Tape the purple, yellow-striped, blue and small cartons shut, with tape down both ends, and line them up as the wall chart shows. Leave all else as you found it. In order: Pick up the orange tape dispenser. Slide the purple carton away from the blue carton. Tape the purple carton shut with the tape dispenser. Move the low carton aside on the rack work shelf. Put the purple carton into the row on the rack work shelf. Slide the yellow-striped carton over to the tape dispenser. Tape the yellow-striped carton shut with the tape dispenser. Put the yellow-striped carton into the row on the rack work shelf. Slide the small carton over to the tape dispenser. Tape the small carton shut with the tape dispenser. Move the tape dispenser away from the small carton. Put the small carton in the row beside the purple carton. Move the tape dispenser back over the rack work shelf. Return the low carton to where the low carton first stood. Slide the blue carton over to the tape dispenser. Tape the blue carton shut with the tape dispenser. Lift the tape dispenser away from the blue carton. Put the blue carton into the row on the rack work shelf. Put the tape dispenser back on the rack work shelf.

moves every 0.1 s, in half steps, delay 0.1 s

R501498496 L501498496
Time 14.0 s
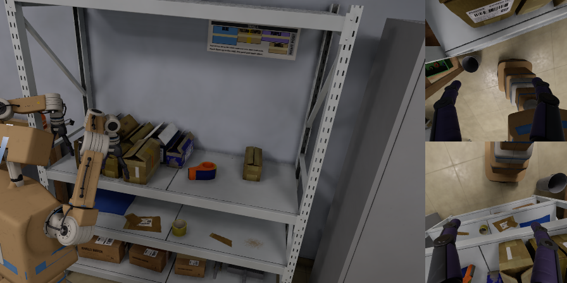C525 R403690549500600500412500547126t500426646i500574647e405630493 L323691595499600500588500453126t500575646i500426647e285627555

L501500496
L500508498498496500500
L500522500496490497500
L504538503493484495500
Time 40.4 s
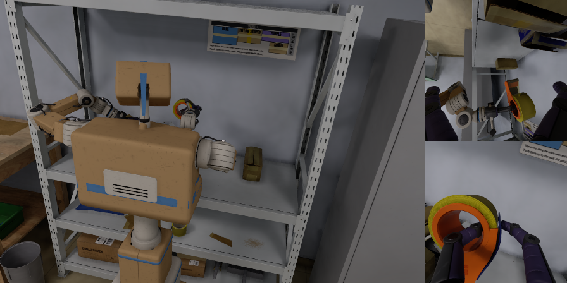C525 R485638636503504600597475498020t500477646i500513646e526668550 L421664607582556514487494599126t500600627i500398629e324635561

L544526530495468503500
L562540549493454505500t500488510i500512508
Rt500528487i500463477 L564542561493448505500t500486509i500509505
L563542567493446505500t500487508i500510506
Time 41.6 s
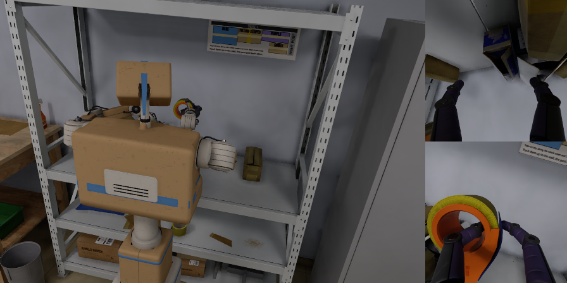C525 R485638636503504600597475498020t500478645i500514646e526668550 L452687644536568564412502548122t500572647i500433648e374643587

L526516530497474504500t500497500i500499499
L519512521500480502500t500494502i500512502
L513506512500486502500t500486502i500525501
L505502507t500499500i500501500
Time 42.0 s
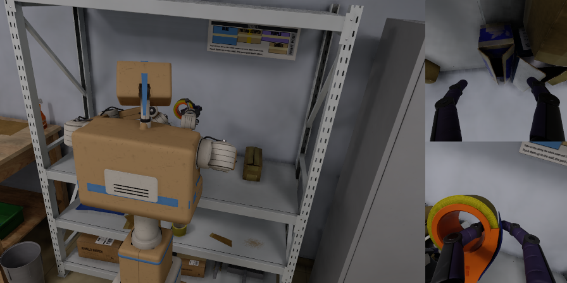C525 R485638636503504600597475498020t500478645i500514646e526668550 L459692652521570568404501529108t500565648i500441649e392643586

Lt500507497i500487497
hold
Li500488497
hold
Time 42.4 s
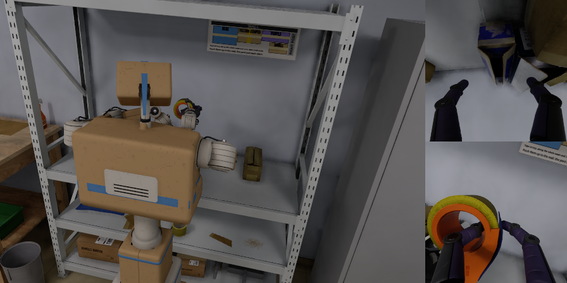C525 R485638636503504600597475498020t500478645i500514646e526668550 L459693653519571568404500527114t500567647i500437648e393642586

hold
hold
L504540499502494500500
L508580503502490500500
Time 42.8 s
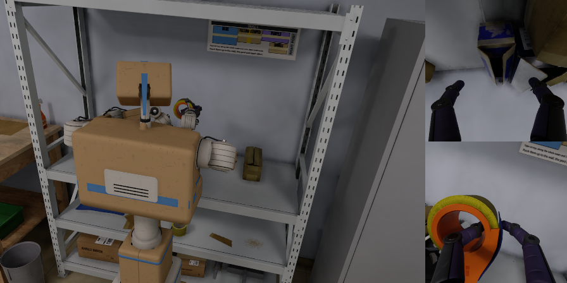C525 R485638636503504600597475498020t500478645i500514646e526668550 L459693653519571568404500527120t500569646i500432647e393642586

L508582503500492498500
L504568503500496498500e520526489
L501560504
L499556504
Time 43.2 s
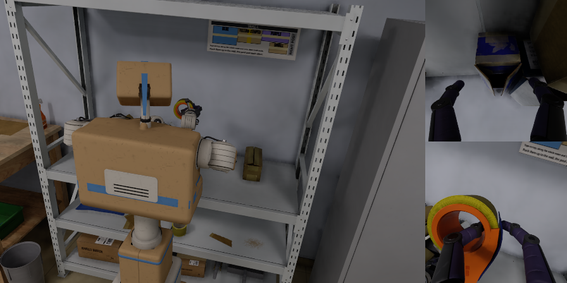C525 R485638636503504600597475498020t500478645i500514646e526668550 L460709655516571569402500522120t500569646i500432647e398650584

L495552503
L494546503
L494526501
hold
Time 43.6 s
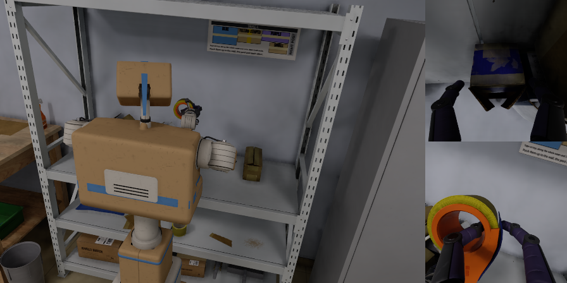C525 R485638636503504600597475498020t500478645i500514646e526668550 L460721657516570569402500522120t500569646i500432647e401655581

L499498496
hold
Lt500494500i500505500
hold
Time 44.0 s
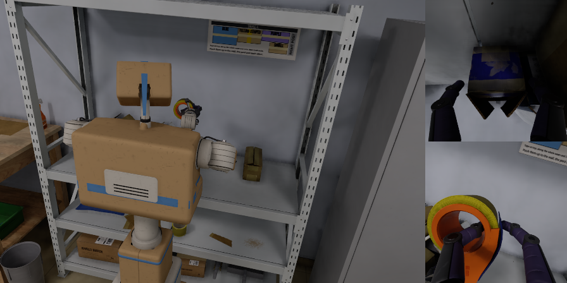C525 R485638636503504600597475498020t500478645i500514646e526668550 L460723657516570569402500522120t500569646i500432647e401655581

Li500505500
Lt500498500i500505500
Li500505500
Lt500498500i500505500
Lt500497500i500505500
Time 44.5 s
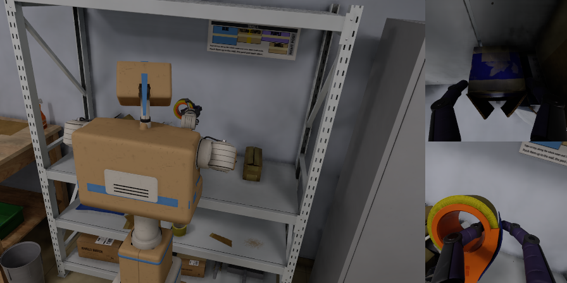C525 R485638636503504600597475498020t500478645i500514646e526668550 L460723657516570569402500522105t500562646i500441647e401655581

Ri500462476 Lt500497500i500505500
Lt500497500i500505500
Li500505501
Lt500489501i500517501
Lt500481501i500529499
Lt500478501i500533498
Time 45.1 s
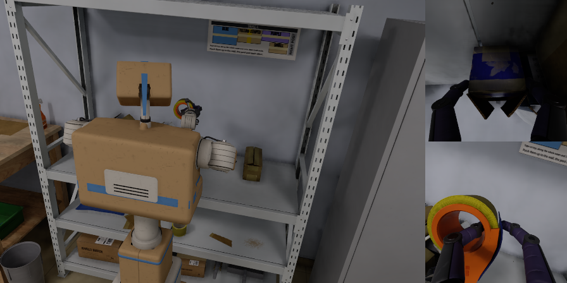C525 R485638636503504600597475498020t500478645i500514646e526668550 L460723657516570569402500522097t500559646i500445647e401655581

Lt500476500i500534497
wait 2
L501496494i500534497
L511496481
L521496467
L527496453500502502500
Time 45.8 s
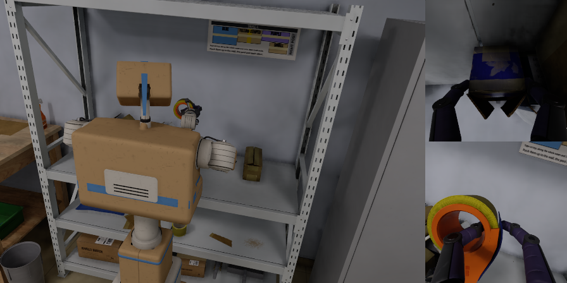C525 R485638636503504600597475498020t500478645i500514646e526668550 L460723656516570569402500522095t500557646i500446647e401656581

L526496445500506500500
L523496433500512500500
L521496422500516500500
L515494417500518500500e475504505
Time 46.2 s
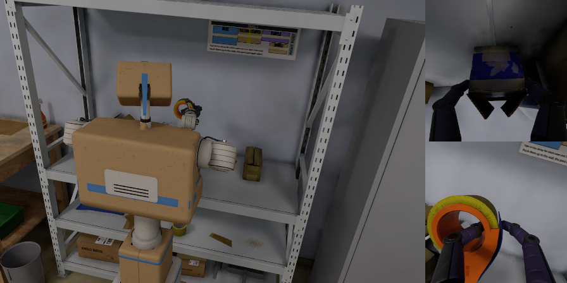C525 R485638636503504600597475498020t500478645i500514646e526668550 L466722644519570569404500526095t500557646i500446647e399657581

L512496415500522500500
Rt500527488 L505496416500528500500
L497498417500534502500
L489498418500538502500
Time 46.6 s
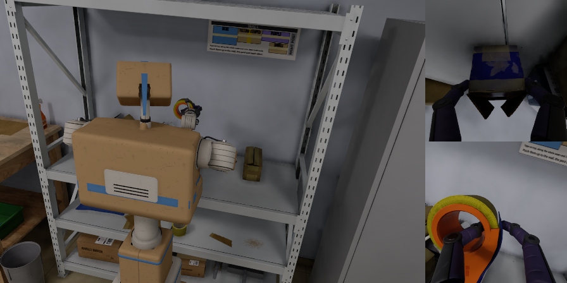C525 R485638636503504600597475498020t500478645i500514646e526668550 L470722627530570565409500541095t500557646i500446647e392659582

L485498421500540500500
L483496429498542500500
L483498435498542500500
L482498443500542500500
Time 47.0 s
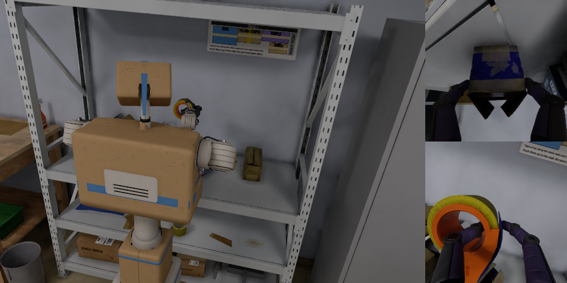C525 R485638636503504600597475498020t500478645i500514646e526668550 L467722610547570554425500566095t500557646i500446647e379657583

L479498451500542500500
L480498457500542500500e449478501
L479498461500544500500
L481498465500542500500
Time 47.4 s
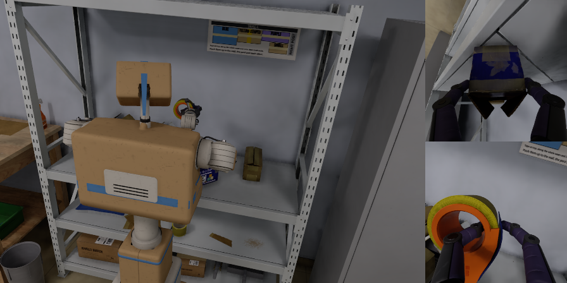C525 R485638636503504600597475498020t500478645i500514646e526668550 L463722599560570538447500585095t500557646i500446647e368654583

L482498469498538500500
L489496480500524500500
L497496492500508500500
L503498496500502500500
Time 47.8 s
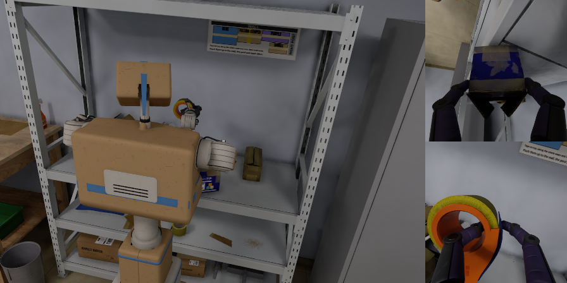C525 R485638636503504600597475498020t500478645i500514646e526668550 L460722593568570521471500596095t500557646i500446647e361651582

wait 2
Lt500483501i500526499
Lt500494501i500509501
Lt500501500i500499500
Lt500503500i500497500
Lt500505500i500496500
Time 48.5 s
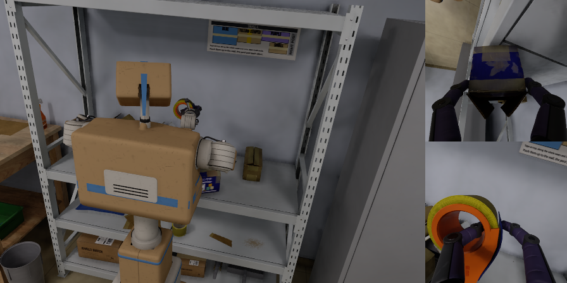C525 R485638636503504600597475498020t500478645i500514646e526668550 L460722593568570520472500596099t500559646i500444647e360651582

Lt500516499i500483500
Lt500513499
Lt500507500i500490500
hold
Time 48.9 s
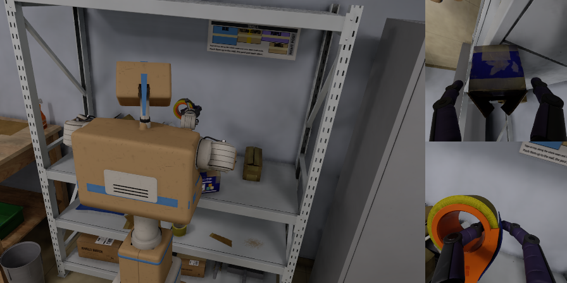C525 R485638636503504600597475498020t500478645i500514646e526668550 L460722593568570520472500596126t500574645i500428647e361651582

Li500501500
L500490498
L500458498
L500422498
L503404496e498432514
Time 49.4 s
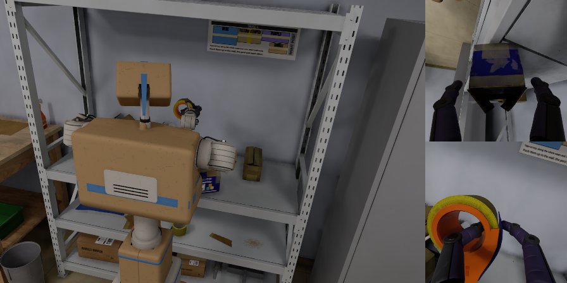C525 R485638636503504600597475498020t500478645i500514646e526668550 L460719593568570520472500596126t500573646i500428647e360649583

L503408496e502428512
L502440498e503456506
Le504484503
L502494498
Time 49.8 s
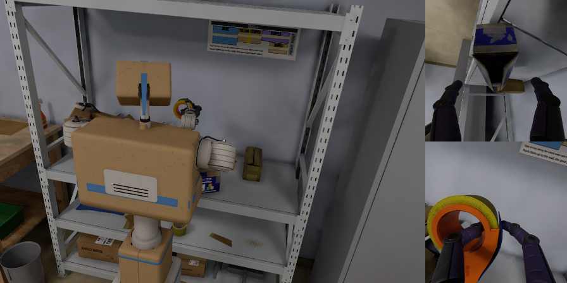C525 R485638636503504600597475498020t500478645i500514646e526668550 L460702593568570521472500596126t500573646i500428647e359637585

Ri500461475
R508492499502502500500 L502492500t500494500i500505500
R542476520514506500500 L506468517t500488500i500511500
R581458543528512502500 L509442538502498498500t500489500i500511500
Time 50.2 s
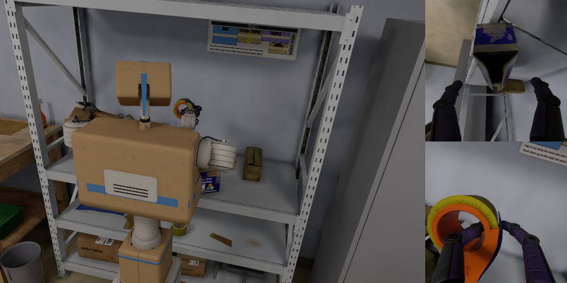C525 R486638637504504600597475497020t500478645i500514646e526668550 L460701593568570520472500596125t500572646i500429647e360636585

R606452555534510501500e558502486 L512428548t500491499i500510499
R609456555533502498500e571494483 L511428550t500494499i500510499
R614468554528490502500e580492477 L512428548502498500500t500495500i500511500
R616484550522480505500e584488473 L510426548t500495500i500512500
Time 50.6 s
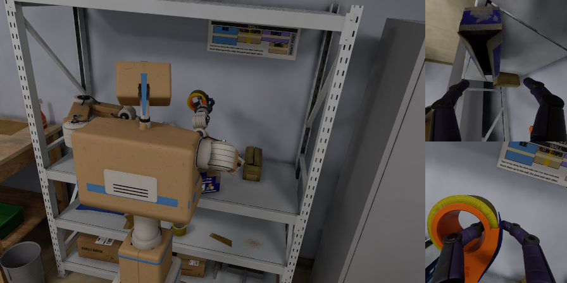C525 R505629648510482598596476486020t500478645i500514646e537668547 L462688603569569521471499596098t500558646i500444647e360627585

R622506539511470510500e589482466 L510426546502498498500t500493500i500512500
R629522528500462516500e590474462 L509424550t500492500i500512500
R630538506488460527500e585472457 L511426550502498498500t500492500i500512500
R625546485479460535500 L509428550t500492500i500512500
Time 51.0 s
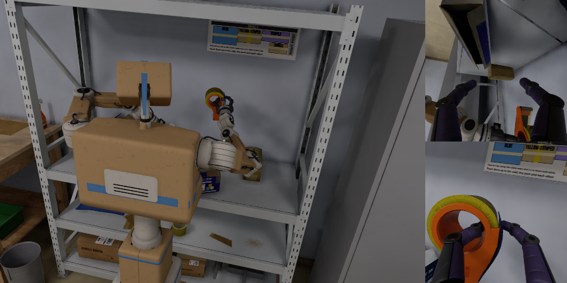C525 R530630658493474596599483503020t500478645i500514646e555665540 L464673614569569523470498595076t500550646i500458647e363618585

R617546468472462541500 L507426549502498498500t500492500i500505500
R600538459470466540500 L506430545t500492500i500505500
R559520468480480528500 L502456527t500489500i500503500
R520502485 Lt500498500i500506499
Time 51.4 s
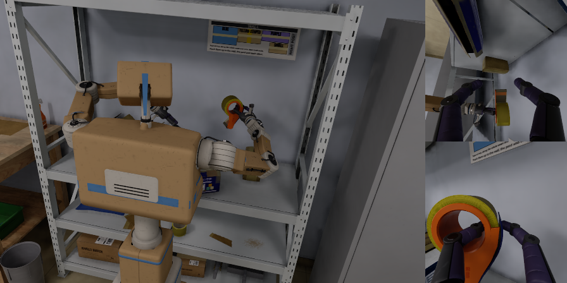C525 R554640654472486595595512530020t500478645i500514646e569660531 L466658625569568524469498595057t500540646i500467647e367611584

R498496498 L494496499t500489498i500520495
Lt500497499i500504499
Lt500485497i500515496
Lt500500501i500490502
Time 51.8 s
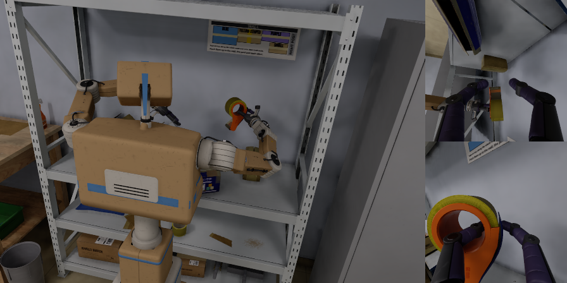C525 R556641653470488595593518532020t500478645i500514646e571659530 L466656627569568525468498595034t500531645i500480644e368610584

hold
L496498497i500488503
hold
hold
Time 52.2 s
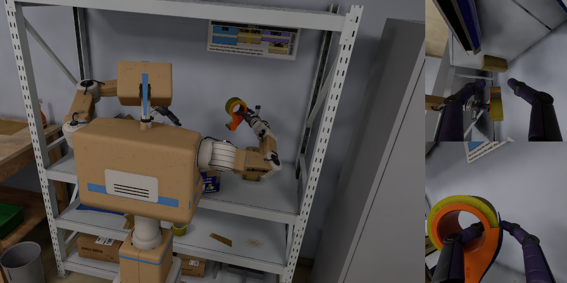C525 R557641653470488595593518532020t500478645i500514646e571659530 L466656626569568525468498595041t500530646i500472646e368610584

hold
hold
B496499499
B484498497
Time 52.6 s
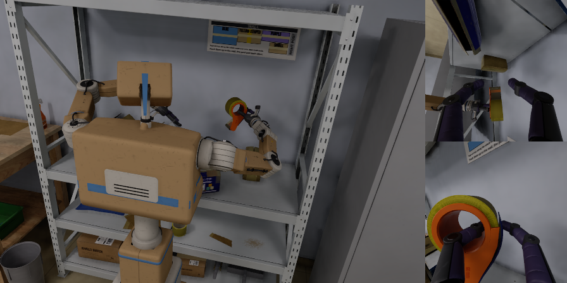C525 R557641653470488595593518532020t500478645i500514646e571659530 L466656627569568525468498595044t500530646i500470647e368610584

B468497495
B456496493
B450496492
R497496495 B450496492
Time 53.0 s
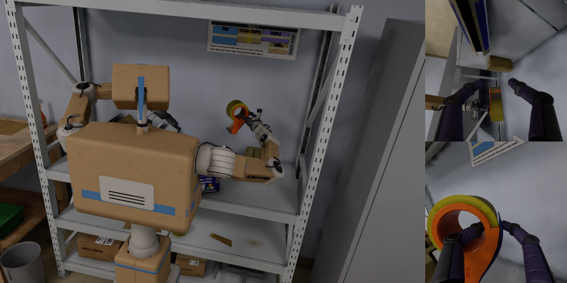C525 R558641636472488595594517530020t500478645i500514646e571659515 L467656611570568524470497595044t500530646i500470647e367610573

B458496493
B471497495
hold
hold
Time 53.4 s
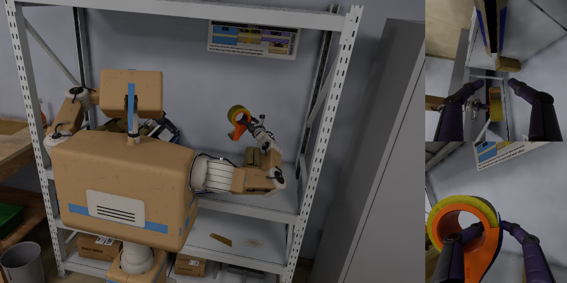C525 R558641618473488596594517529020t500478645i500514646e568659497 L467656595570568523472497596044t500530646i500470647e368610558

hold
hold
hold
hold
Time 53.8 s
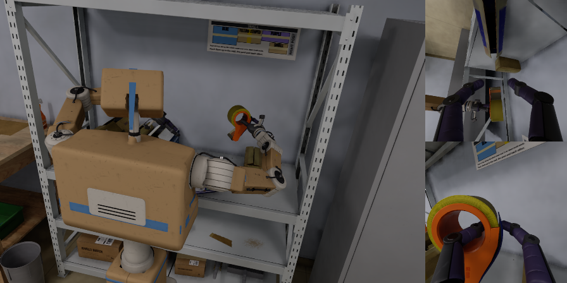C525 R558641619473488596594518529020t500478645i500514646e568659495 L467656596570568522472498596044t500530646i500470647e368610557

hold
hold
hold
hold
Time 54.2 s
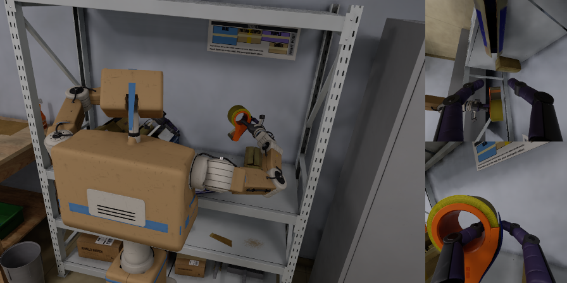C525 R558641619473488596594518529020t500478645i500514646e568659496 L467656596570568522472498596044t500530646i500470647e368610557

R497496495 L497498495
R497504495e488514511 L497506495e505522505
R496518497t500526489i500461474e480536515 L496520497e507546507
R496534499e477552519 L496536499e509564509
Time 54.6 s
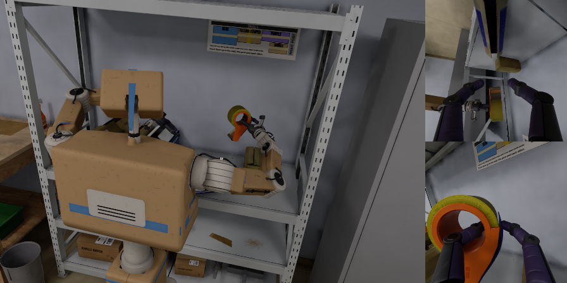C525 R558642619473488596594517529020t500478645i500514646e568660496 L467658596570568522472497596044t500530646i500470647e368612557

R496546499e477560517 L496548499e509570509
R496548497e480558515 L498550498e507570507
R497546495e482554514 L497548495e507566507
R497536495e486546514 L499538496e507556505
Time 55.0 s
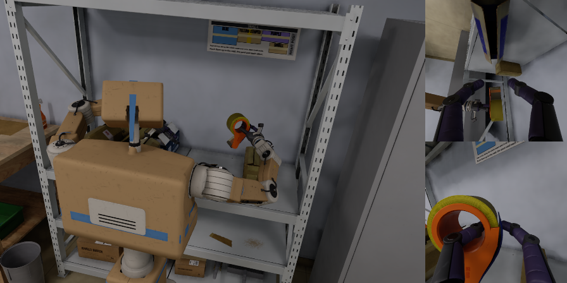C525 R558654619473488596594518529020t500478645i500514646e564673498 L467669596570568522472498596044t500530646i500470647e368626559

R497534495e488542513 L499536496e508552503
R496534497e490540513 L496536497e508550503
R496536497e488542514 L496538497e508554503
R496532497e488540514 L498534498e508550503
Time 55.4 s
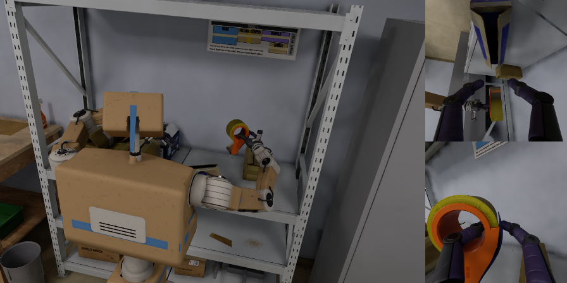C525 R558662619473488596594517529020t500478645i500514646e562683499 L467677596570568522472498596044t500530646i500470647e369637560

R496530497e490540515 L498534498e508550503
R496528497e490540515 L496532497e510550503
R496522497e488538516 L497526495e510548503
R497510495e488524516 L499512496e512532504
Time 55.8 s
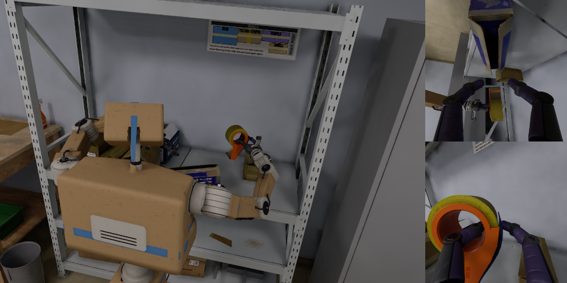C525 R558670619473488596594518529020t500478645i500514646e560693501 L467685596570568522472498596044t500530646i500470647e369648560

R497498495e490506513 Le510514501
hold
hold
hold
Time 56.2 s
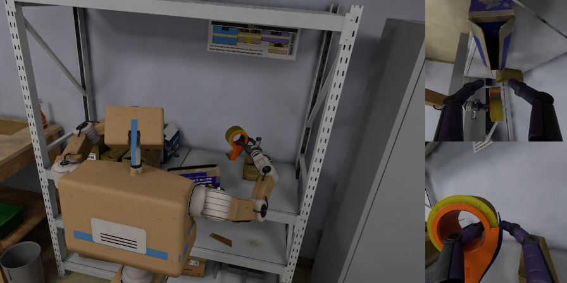C525 R558670619473488596594517529020t500478645i500514646e558697502 L467686596570568522472498596044t500530646i500470647e370652561

R496526497498500502500 L496524497498500500500
R496552497 L495548493
R496556497496500501500 L495552493498500502500
R497544495 L497542494498500502500
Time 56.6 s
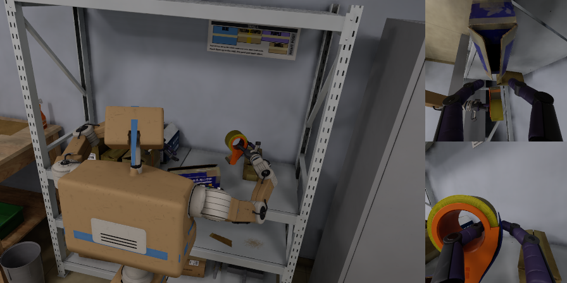C525 R558678619473489596594518528020t500478645i500514646e557699501 L467693595570568522472499596044t500530646i500470647e370655561

R497536495498500502500 L497534494498500500500
R497526495 L497524494498500500500
R496516497498500502500 L497516495
R496508497 L496508497
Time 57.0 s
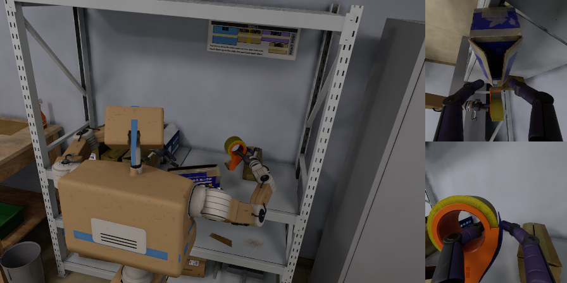C525 R558686618473491596594519528020t500478645i500514646e556702500 L467700595570569520472500596044t500530646i500470647e369660561

L496504497
hold
hold
hold
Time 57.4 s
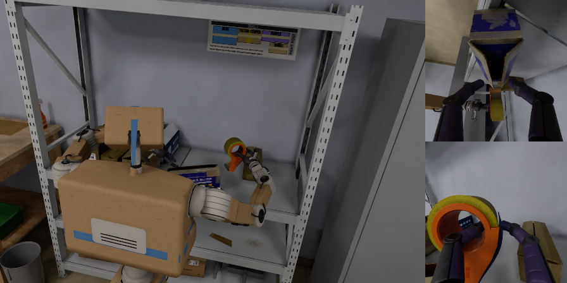C525 R558687618473491596594519528020t500478645i500514646e556702500 L467701595570569520472500596044t500530646i500470647e369661561

hold
hold
R496494497 L496498499
hold
L496498497
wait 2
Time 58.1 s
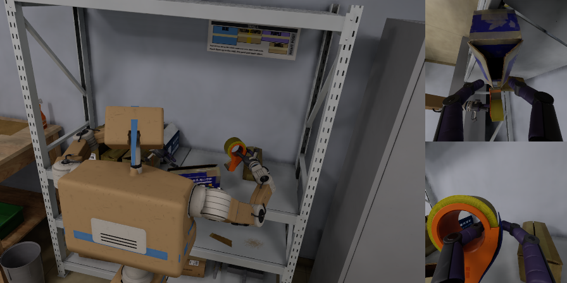C525 R558687619473491596594519528020t500478645i500514646e556702500 L466701595570569520472500596044t500530646i500470647e369661561

R496518499499500506500 L525502506
R496540501500502512500 L553508513
R495552503500502516500 L565514515
R494550501500502514500 L559520514
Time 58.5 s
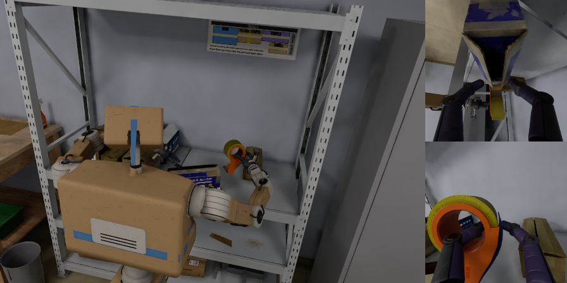C525 R558693619474490596593524527020t500478645i500514646e554703500 L474702597569569520472500596044t500530646i500470647e374661562

R492548499498502512500 L547534510
R488548498499502510500 L537546507
R484546496 L522556503
R481544493 L508558501
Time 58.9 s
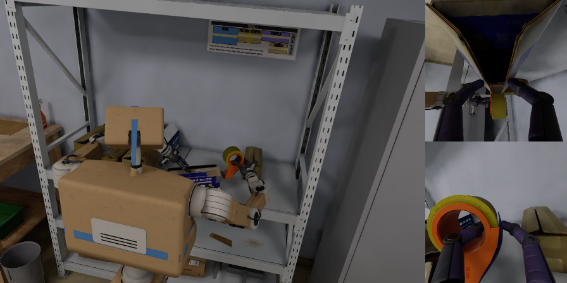C525 R556705620476489596591532526020t500478645i500514646e551706500 L484711600569569520472500596044t500530646i500470647e386664561

R473524490500500502500 L500538500
R465508489
R467500491
R473498494500500502500 Lt500501501
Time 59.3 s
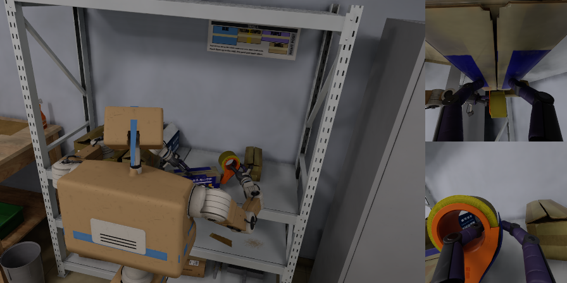C525 R551710618476488596591532526020t500478645i500514646e547710498 L485715600571568521472500596043t500530646i500470646e387668561

R480492495499500510500
R486486496498500518500
R490474499498500518500t500525490i500459473
R492464499500500516500 Lt500502501
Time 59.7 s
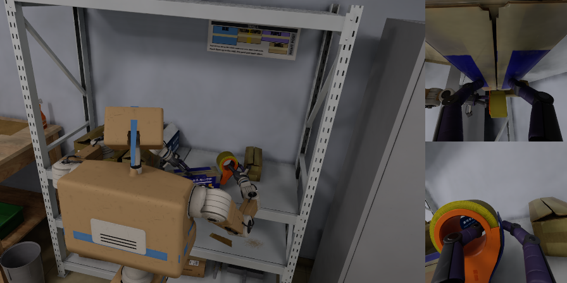C525 R549709617478488597589538525021t500478645i500516647e544713497 L485715600571568521472500596043t500530646i500470646e387668561

R490458497
R492456497501500504500 Li500500502
R490456497502498500500
R490458497502498498500 Lt500503501
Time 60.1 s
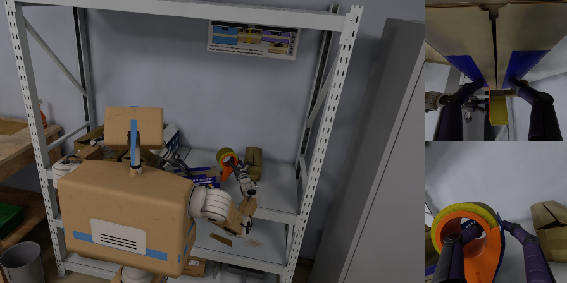C525 R548702617479487597588540525021t500478646i500516647e543714497 L485715600571568521472500596043t500530646i500470646e387668561

R484456496503498494500
R476452495506500489500
R463448489509500479500e503502496
R448446485512500469500
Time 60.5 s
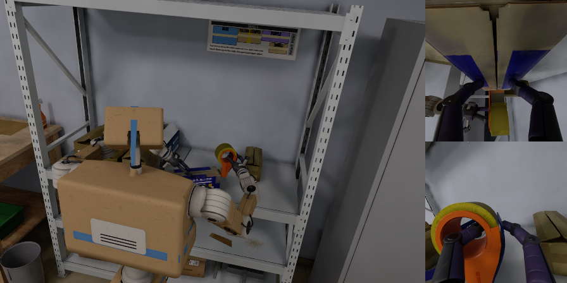C525 R545694616478486596592530526021t500478646i500516647e543714496 L485715600571568521472500596043t500530646i500470646e387668561

R436454481513498461500
R428464480514498457500 Lt500503502i500499502
R424474478513498461500
R420480477513496465500
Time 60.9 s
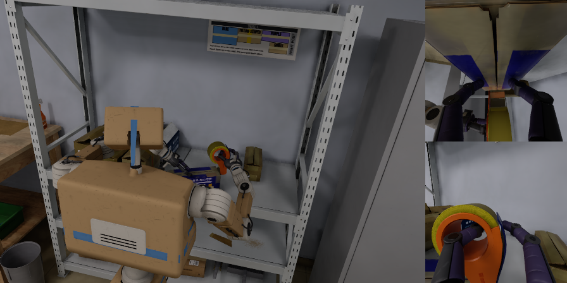C525 R533686612473484595596496527022t500478646i500516647e544716494 L485715600571568521472500596043t500530646i500470647e387668561

R420490477510496469500 Lt500504501
R424494479507498475500
R420500479504498482500
R430504482501498490500 L494518497i500498501
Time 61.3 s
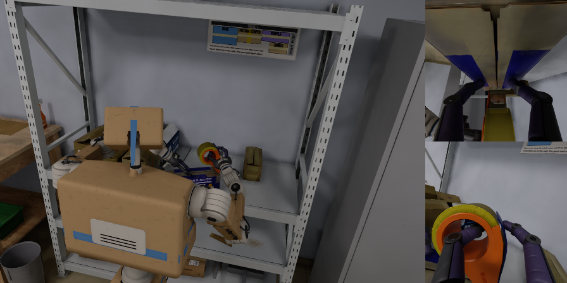C525 R518684608469484594592470525023t500478646i500517647e541718491 L485715600571568521472500596043t500530647i500471647e387668561

R453502490501498496500 L484504496t500504500
R480500495 L465492489i500497501
L416486476t500503500
L368484462t500499500
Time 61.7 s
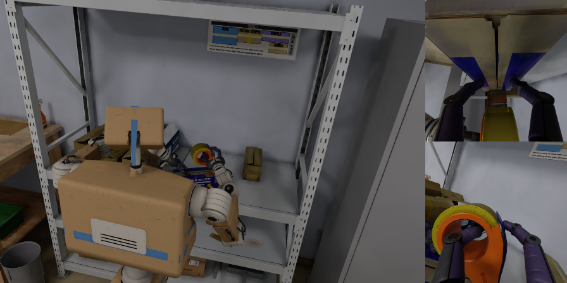C525 R510684606468484593590465525023t500478646i500517647e537721490 L480714599570569521472500596048t500534647i500469648e384668561

L343494454t500497499i500500499
L352504458i500501499e363506467
Rt500525490i500457471 L409506471
L467502487t500499500
